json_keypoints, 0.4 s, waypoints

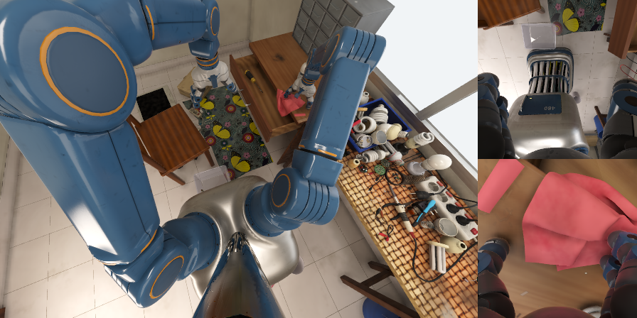R 467 -520 156, 1 1 -100, 89 46 1, 102, tips 0 -63 116, 16 61 117, -15 62 118. L 438 -88 387, 0 0 -100, 0 -100 0, 115, tips 0 72 116, 15 -71 117, -15 -71 117. Camera 32 -20 813, 34 -13 -93, -36 -93 0
{"right": {"points": [466.7, -521.8, 276.0, 413.2, -548.6, 155.4, 521.6, -492.3, 156.7], "thumb": [0.0, -63.1, 115.7], "index": [16.3, 61.5, 117.4], "middle": [-15.4, 61.8, 117.6]}, "left": {"points": [438.1, -87.9, 507.3, 438.1, -155.3, 387.3, 438.2, -20.7, 387.3], "thumb": [0.0, 72.0, 115.6], "index": [15.2, -70.6, 117.3], "middle": [-15.2, -70.6, 117.3]}}

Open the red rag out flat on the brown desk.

{"right": {"points": [478.6, -525.5, 271.6, 430.2, -562.0, 151.6, 525.6, -486.8, 151.7], "thumb": [0.0, -63.9, 115.6], "index": [13.9, 60.9, 117.9], "middle": [-14.9, 61.1, 117.1]}, "left": {"points": [438.9, -88.5, 506.9, 438.9, -155.8, 386.9, 439.0, -21.2, 386.9]}}
